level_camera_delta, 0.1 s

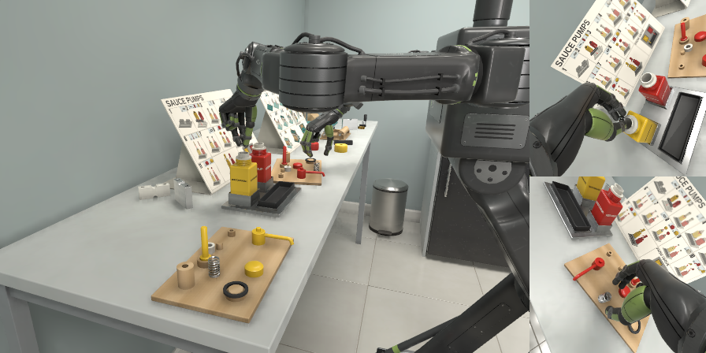R 179 295 1183, 0 100 0, -98 0 -22, 42, tips 15 18 125, 23 75 126, 6 75 125, -10 40 66, -21 39 60. L -54 197 905, 0 100 0, 54 0 -84, 6, tips 15 -35 124, 24 -56 125, 7 -55 125, -10 -42 56, -22 -42 51. Base. Camera 372, 0 31 95, 100 0 0

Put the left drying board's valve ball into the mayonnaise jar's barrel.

R499500498500500500501t500500500i500500500m500500500r500500500l500500500 L500500498500500500494t500491497i499505498m500504498r500500500l501501500 B500500500
